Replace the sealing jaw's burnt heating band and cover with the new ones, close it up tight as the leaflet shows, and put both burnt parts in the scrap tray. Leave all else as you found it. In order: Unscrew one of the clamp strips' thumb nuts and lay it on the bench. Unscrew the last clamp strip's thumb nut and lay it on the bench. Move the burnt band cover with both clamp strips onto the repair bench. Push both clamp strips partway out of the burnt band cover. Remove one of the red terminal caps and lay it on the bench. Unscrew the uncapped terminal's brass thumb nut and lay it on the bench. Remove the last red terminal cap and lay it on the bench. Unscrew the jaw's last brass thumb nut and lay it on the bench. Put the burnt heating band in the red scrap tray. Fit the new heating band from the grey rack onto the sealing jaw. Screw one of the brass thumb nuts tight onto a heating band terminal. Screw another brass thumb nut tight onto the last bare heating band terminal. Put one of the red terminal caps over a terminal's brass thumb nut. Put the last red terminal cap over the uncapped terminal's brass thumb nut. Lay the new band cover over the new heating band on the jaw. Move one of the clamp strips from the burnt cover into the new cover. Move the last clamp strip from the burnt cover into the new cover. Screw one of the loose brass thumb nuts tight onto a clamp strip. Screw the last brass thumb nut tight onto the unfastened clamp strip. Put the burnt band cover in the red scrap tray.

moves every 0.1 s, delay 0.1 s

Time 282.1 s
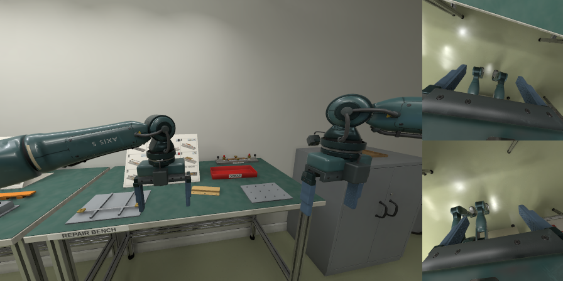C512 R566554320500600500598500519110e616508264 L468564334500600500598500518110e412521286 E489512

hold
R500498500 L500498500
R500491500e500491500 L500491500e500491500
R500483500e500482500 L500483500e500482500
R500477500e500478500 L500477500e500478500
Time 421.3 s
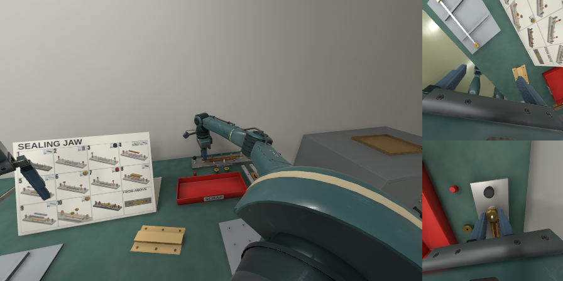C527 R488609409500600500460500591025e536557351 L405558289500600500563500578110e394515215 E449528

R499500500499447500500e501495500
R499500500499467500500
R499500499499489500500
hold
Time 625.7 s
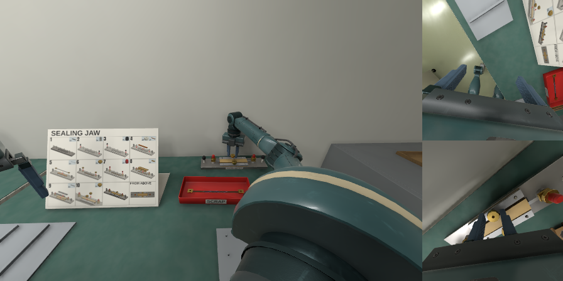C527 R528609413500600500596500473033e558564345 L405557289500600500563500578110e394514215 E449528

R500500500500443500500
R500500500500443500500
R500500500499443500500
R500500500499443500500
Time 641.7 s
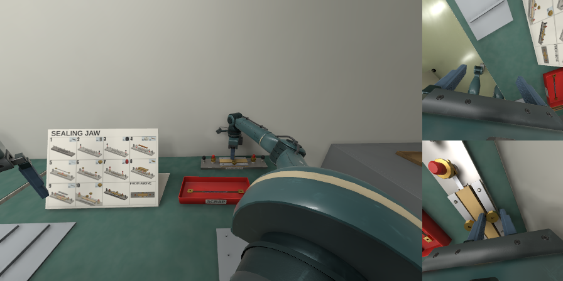C527 R528610413500600500509500600033e560561345 L405557289500600500563500578110e394515215 E449528

R500499500499443500500
R500500500500451500486
R500500500500492500500
R500500500500535500500
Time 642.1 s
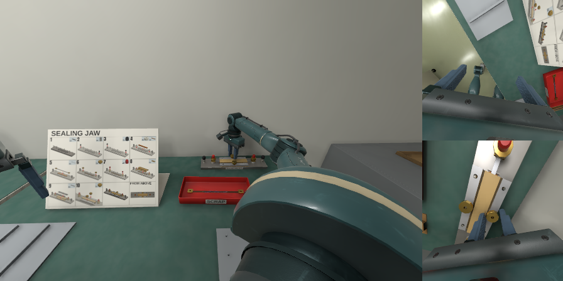C527 R528610413500600500441500581027e560560345 L405557289500600500563500578110e394515215 E449528

R499500500501554500500
R499501500501557500500e500500500
R499501500501557500500
R499501500501557500500
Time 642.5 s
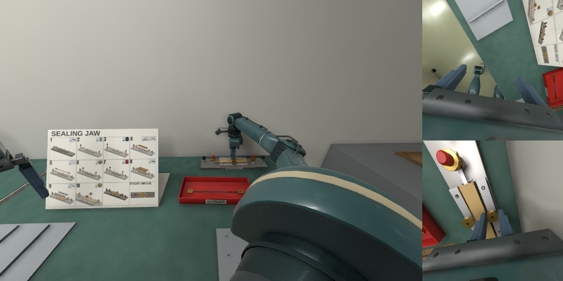C527 R528610413500600500516500599025e559561345 L405557289500600500563500578110e394515215 E449528

R499500500501557500500
R499500500501557500500
R499500500501557500500
R499500500501557500500
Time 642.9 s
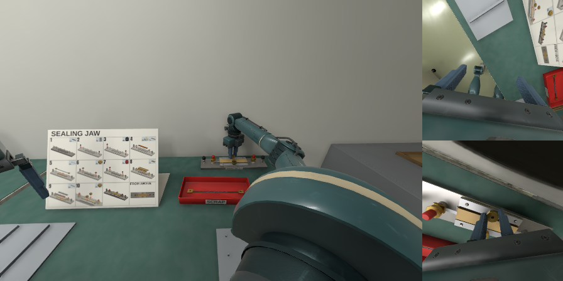C527 R528610413500600500586500550025e559563345 L405557289500600500563500578110e394515215 E449528

R499500500501557500500
R500500500501557500500
R500500500501557499500e500501500
R499500500500557499500
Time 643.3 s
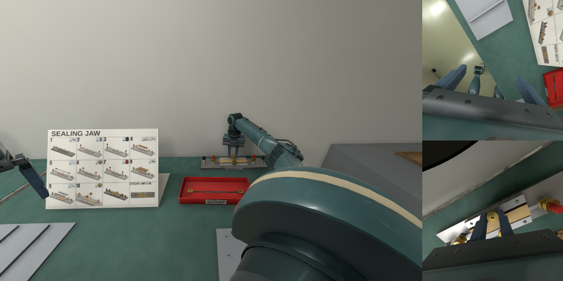C527 R528610413500600500594500466025e558564345 L405557289500600500563500578110e394515215 E449528

R499500500500557500500
R499501500501557500500
R500501500501557500500
R500501500501553500500
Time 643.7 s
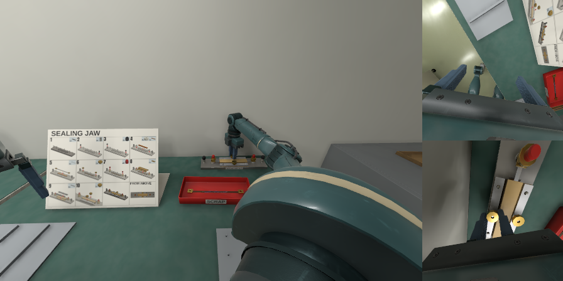C527 R528610413500600500534500406025e558566345 L405557289500600500563500578110e394515215 E449528

R500500500500533500500
R499500500500511500500
hold
hold
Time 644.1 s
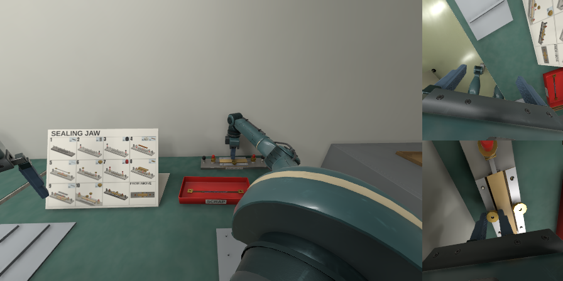C527 R528610413500600500494500400025e557567344 L405557289500600500563500578110e394515215 E449528

R500500500500475500510
R500500500500451500507
R500500500499443500500
R500500500499443500500
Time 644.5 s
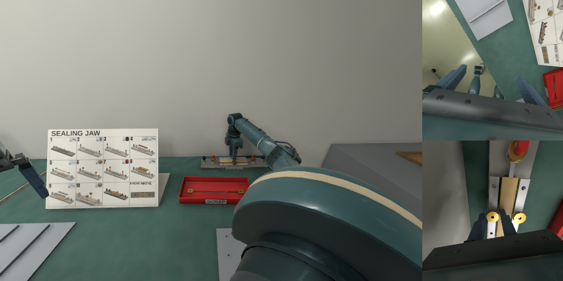C527 R528610413500600500530500405032e557566344 L405557289500600500563500578110e394515215 E449528

R500500500499443501500
R500499500499443501500
R501499501500444500500
R500500500500443500500
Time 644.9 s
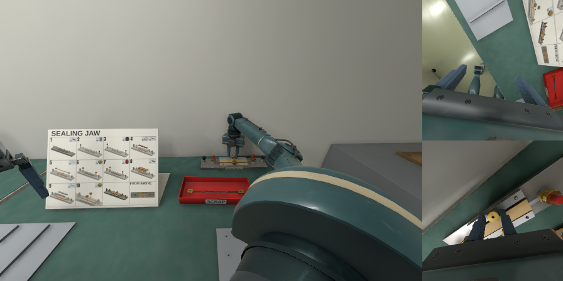C527 R528610413500600500596500473032e558565345 L405557289500600500563500578110e394515215 E449528

R500500500499443500500
R500500500499443500500e503493500
R500500500499443500500
R501500500499443501500
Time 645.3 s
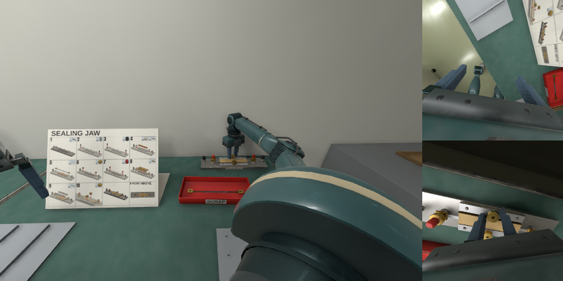C527 R528610413500600500583500556032e559562345 L405557289500600500563500578110e394515215 E449528

R500500500499443501500
R500500500500443500500
R500500500500443500500
R500500500500443500500
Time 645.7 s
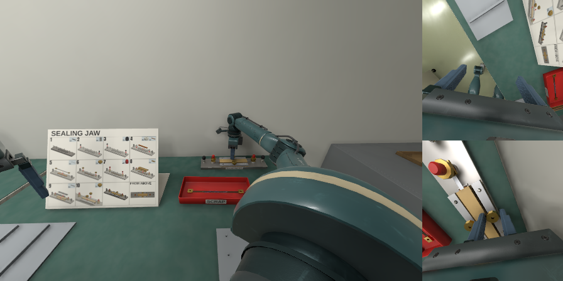C527 R528610413500600500509500600032e559561345 L405557289500600500563500578110e394515215 E449528

R500500500499443501500
R500500500499451500487
R500500500500492500500
R500500500501535500500
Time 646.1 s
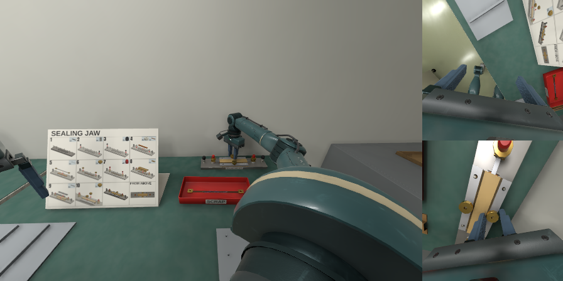C527 R528610413500600500441500581026e560560345 L405557289500600500563500578110e394514215 E449528

R500500500501554500500
R500500500500557500500
R500500500501557500500
R500500500501557499495
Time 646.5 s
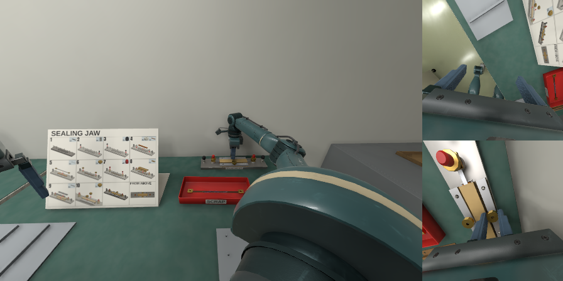C527 R528610413500600500517500599024e559561345 L405557289500600500563500578110e394515215 E449528

R500500500500557499500e499499500
R500500500501557500500
R500500500501557500500
R500500500500557499500
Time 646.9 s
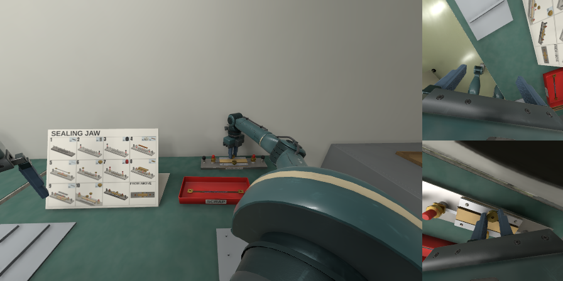C527 R528610413500600500586500550024e560562345 L405557289500600500563500578110e394515215 E449528

R499500500500557499500
R499500500501557499500
R500500500501557499500
R500500500501557500500
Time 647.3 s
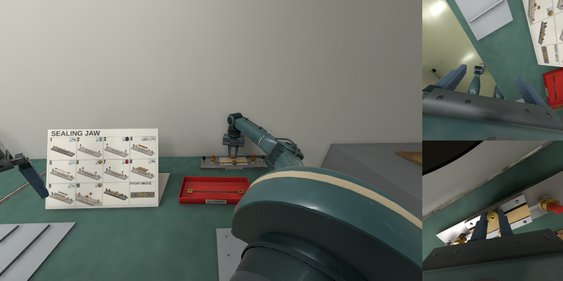C527 R528610413500600500594500466024e558564345 L405557289500600500563500578110e394515215 E449528

R500500500501557500500
R499500500501553500500
R499500500500533500500
R499500500500511500500
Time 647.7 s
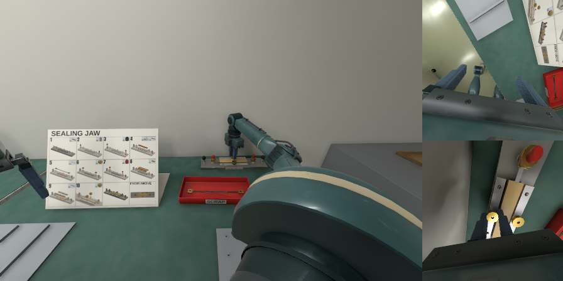C527 R528610413500600500541500409023e557566345 L405557289500600500563500578110e394515215 E449528

hold
hold
R500499500500508500500
R500499500500515500500
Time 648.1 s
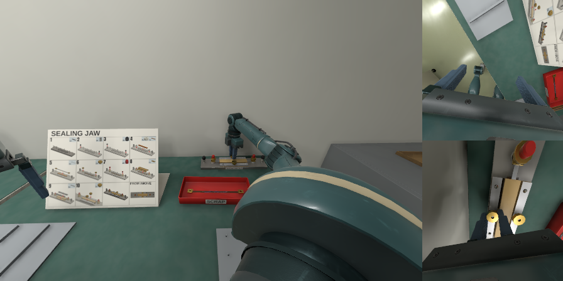C527 R528610413500600500536500407023e557566345 L405557289500600500563500578110e394515215 E449528

R500499500500517500500
R500499500500518500500
R500499500500518499500
R499499500500517499500
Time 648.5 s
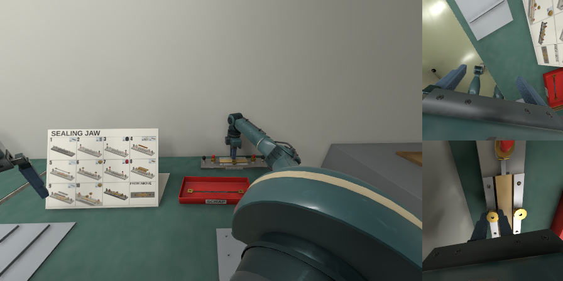C527 R528610413500600500514500401023e557567344 L405557289500600500563500578110e394515215 E449528

R500500500500496500500
R500500500500489501500
hold
hold
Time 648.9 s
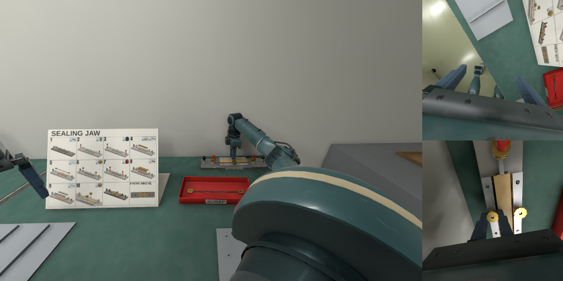C527 R528610413500600500510500400024e557567345 L405557289500600500563500578110e394515215 E449528

hold
R500500500500499500511
hold
hold
hold
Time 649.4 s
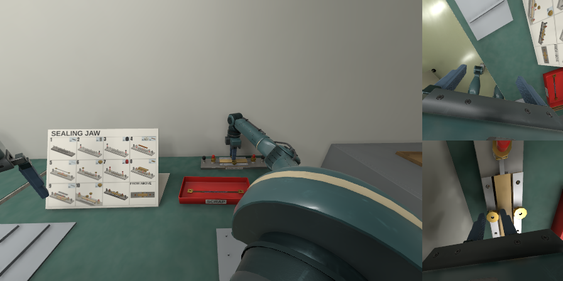C527 R528610413500600500511500401035e557567345 L405557289500600500563500578110e394515215 E449528

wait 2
R500493500500500500506
R501486498500498500500
R507482488500490500500
R513483478500482500500
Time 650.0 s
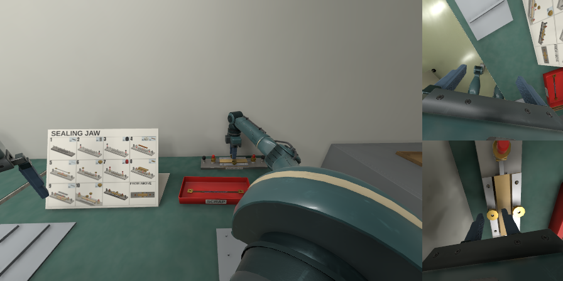C527 R528607413500600500512500401040e557566345 L405557289500600500563500578110e394515215 E449528

R514488478500482500500e536479487
R510494481499485501500e529478489
R507498483499487501500e522487489
R507498483499488500500e515500490
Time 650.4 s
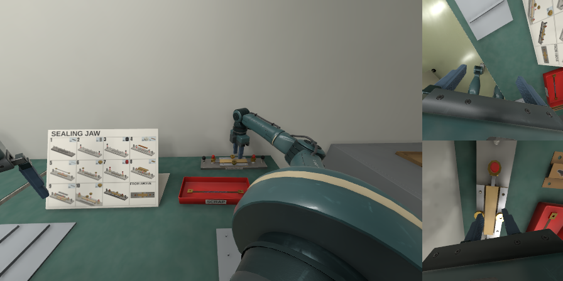C527 R533602404500600500536500407040e571558340 L405557289500600500563500578110e394515215 E449528

R508498483499489500500e511510490
R510499481500487500500
R515499472500480500500
R521499463499474500500e519528472
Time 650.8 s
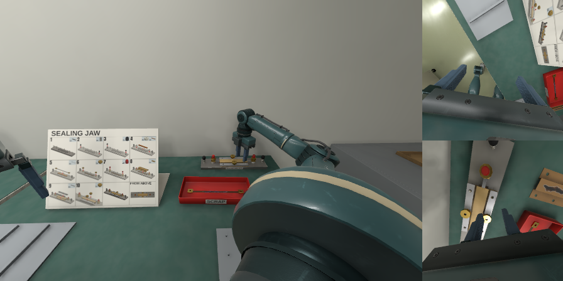C527 R537601396500600500554500416040e577562334 L405557289500600500563500578110e394515215 E449528

R524501457499470500500e526518466
R526503453499467500500e530509461
R526505453499466500500e530505457
R525508453499466500500e528501454
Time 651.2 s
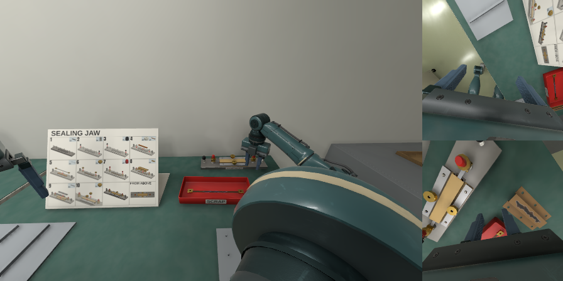C527 R547601378499600500585501447040e588572319 L405557289500600500563500578110e394514215 E449528

R522511458499469500500e522504456
R519514464499473500500e515507460
R512516476499479500500
R506515487499486500500
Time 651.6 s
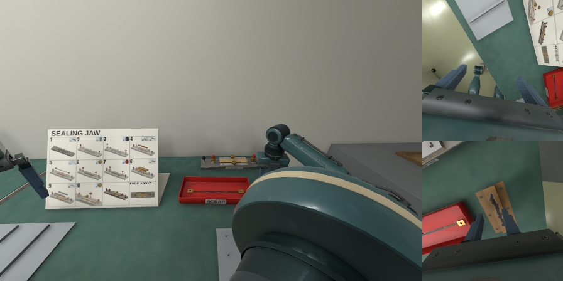C527 R558606359500600501600500492040e598574300 L405557289500600500563500578110e394515215 E449528

R502510494500493500500
R501504498500498500500
hold
hold
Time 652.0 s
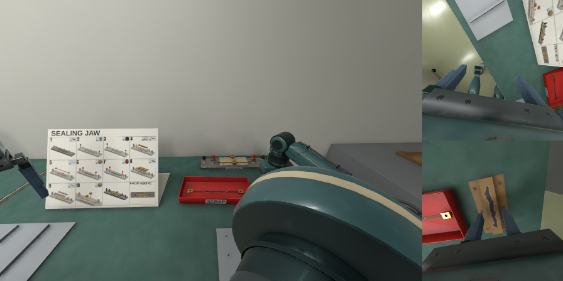C527 R560610356500600500600500505040e599575295 L405557289500600500563500578110e394514215 E449528

R500507500
R500514500499501500500
R500514500
R500510500500501500500
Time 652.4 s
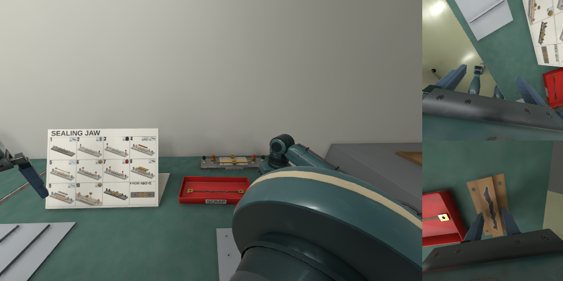C527 R560613356500600500600500505040e599576294 L405557289500600500563500578110e394514215 E449528

R500505500
R500502500
R500501500
hold
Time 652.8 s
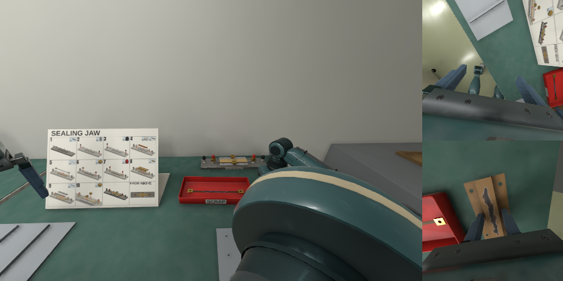C527 R560616356500600500600500504040e599576294 L405557289500600500563500578110e394514215 E449528

R499500500500500500482
hold
R500500500
hold
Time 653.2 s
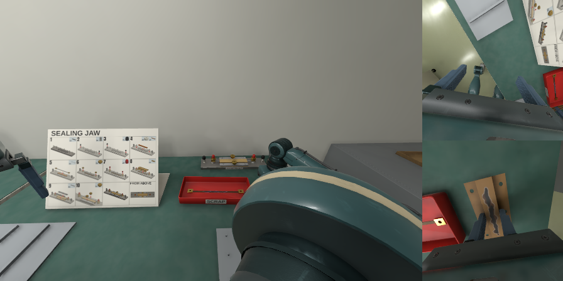C527 R560616356500600500600500504029e599576294 L405557289500600500563500578110e394514215 E449528

hold
hold
R500500500500500500493
R500500500500500500504
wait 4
R500492500500499500500
R498482500500496500500
R490472501500485500500
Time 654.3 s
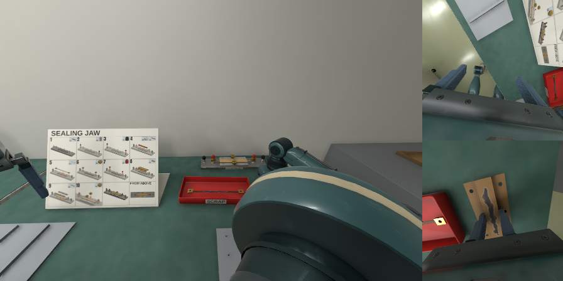C527 R560615356500600500600500504028e599576294 L405557289500600500563500578110e394514215 E449528

R479466501500474500500
R463469501500466500500
R450477502500462500500e490479541
R444486503499460500500e486475545
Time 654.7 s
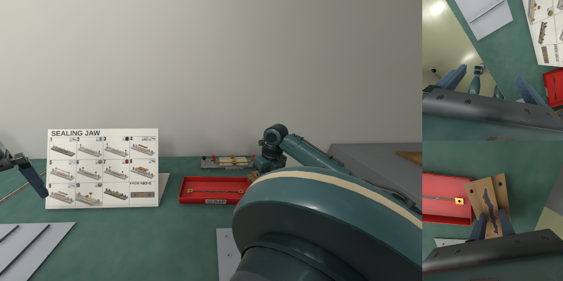C527 R550602356500600500592500539028e598571304 L405557289500600500563500578110e394514215 E449528

R442493502499460501500e481473545
R441498502500461501500
R441503502500461501500
R447508502500464501500
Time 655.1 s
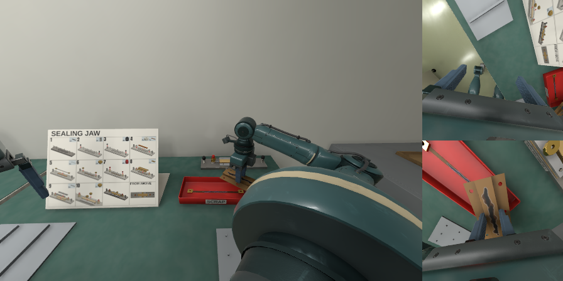C527 R524598357501600500552500585028e589559324 L405557289500600500563500578110e394515215 E449528

R454512502500469501500
R469514501500477501500
R483513501500485501500
R493508501500492502500
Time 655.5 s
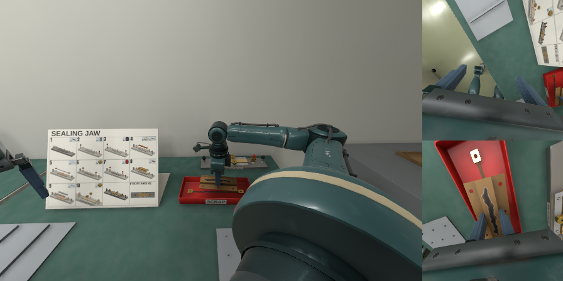C527 R505602357501600500507500600028e577545338 L405557289500600500563500578110e394515215 E449528

R499503501
hold
hold
R499506501500501499500
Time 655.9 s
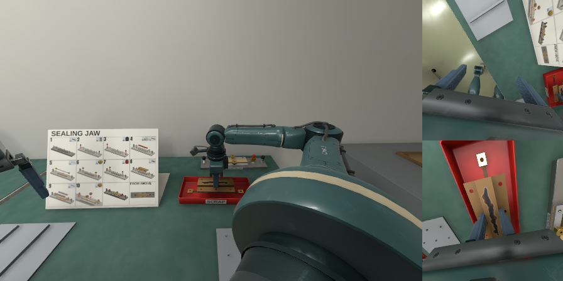C527 R503604357500600500500500600028e576545338 L405557289500600500563500578110e394515215 E449528

R499512502
R500516501
R500518500
R500515500
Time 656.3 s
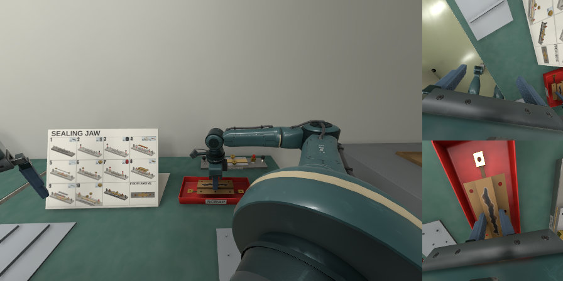C527 R503609358501600500501500600028e575544339 L405557289500600500563500578110e394515215 E449528

R500511500
R500507500
R500504500
hold
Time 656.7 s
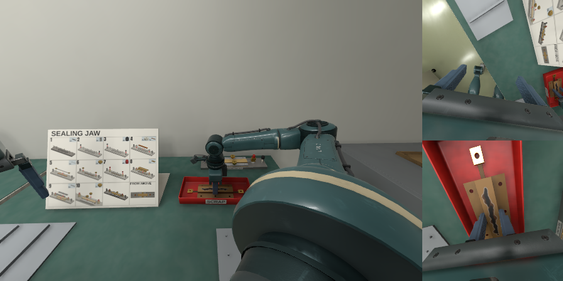C527 R503614358500600500501500600028e574544340 L405557289500600500563500578110e394515215 E449528

hold
R500500500
hold
R500500500500500500512
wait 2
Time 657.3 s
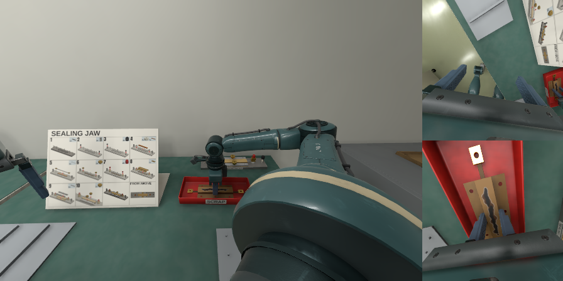C527 R503615358500600500501500600031e574544340 L405557289500600500563500578110e394515215 E449528

hold
hold
hold
R500492500
R500483499
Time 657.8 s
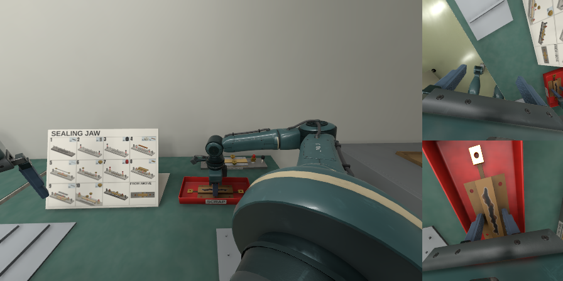C527 R503615358501600500501500600040e574544340 L405557289500600500563500578110e394515215 E449528

R501472498
R501463496500500500540
R502459493499500500540
R503459490499500500540
